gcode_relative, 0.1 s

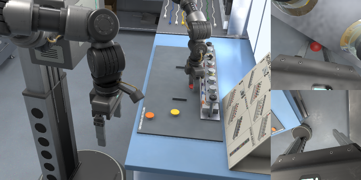R 394 -487 319, 0 0 -100, 0 -100 0, 110. L 546 202 26, 0 0 -100, 47 -88 0, 48. Base. Camera 651 -1112 915, -23 78 -58, 96 28 0

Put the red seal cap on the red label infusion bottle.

T2 G91 G1 X0.0 Y0.0 Z0.0 A0.0 B0.0 C0.0 S29.8
